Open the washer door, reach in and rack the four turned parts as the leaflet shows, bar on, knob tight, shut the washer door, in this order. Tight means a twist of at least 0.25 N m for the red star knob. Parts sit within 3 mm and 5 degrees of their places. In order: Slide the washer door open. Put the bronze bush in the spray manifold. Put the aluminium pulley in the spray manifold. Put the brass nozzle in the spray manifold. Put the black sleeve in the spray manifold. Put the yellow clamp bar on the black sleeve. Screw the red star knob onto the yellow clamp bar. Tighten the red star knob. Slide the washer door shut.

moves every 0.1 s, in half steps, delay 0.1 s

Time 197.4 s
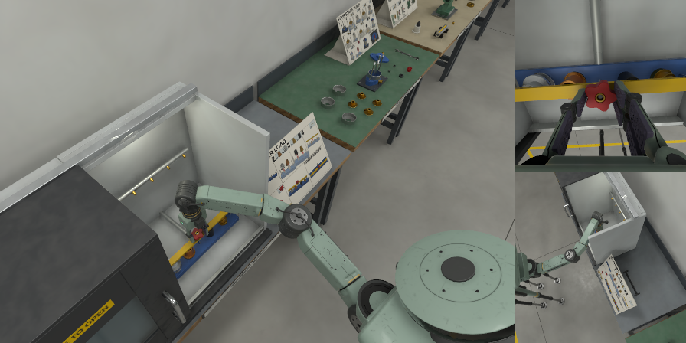C550 R444788419501600499578500563043e530746407

R492500510503626501500
R494500509503626501500
R494500509503626501500
R497500509502622499500
R497500509502622499500
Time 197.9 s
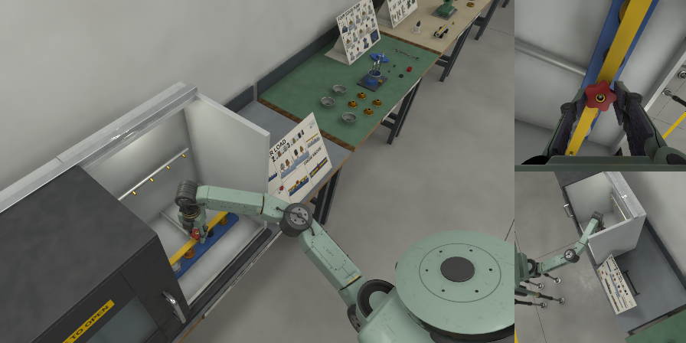C550 R443788419500600499591500460043e531745407

R498500508502612499500
R498500508502590499500
R500500507502556499500
R500500507502528499500
hold
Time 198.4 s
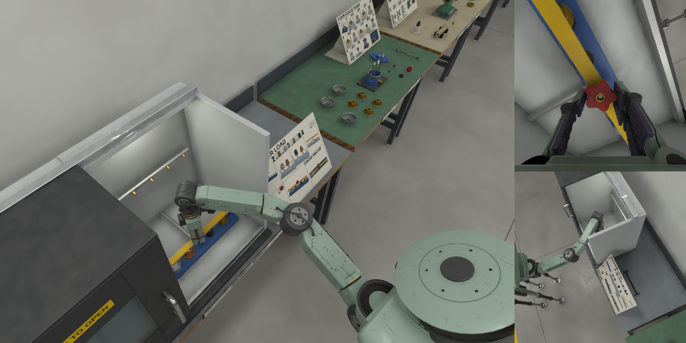C550 R442788419499600500531500405043e531743406

hold
R502500506500500500515
hold
hold
R501500502
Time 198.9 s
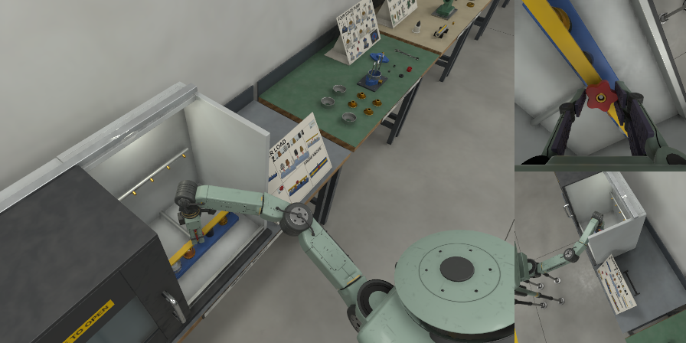C550 R442788420499600500527500404049e531743406

hold
hold
R500500500502492499500
R500498500502452499500
R500498500500410500500
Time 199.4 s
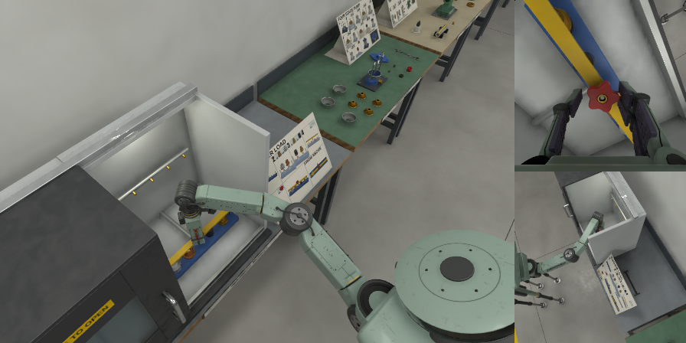C550 R443788420500600500529500404058e530743406

R500500500500388500500
R500500500500386500500
R500500500500384500500
R500500500500382500500
R500500500500384500500
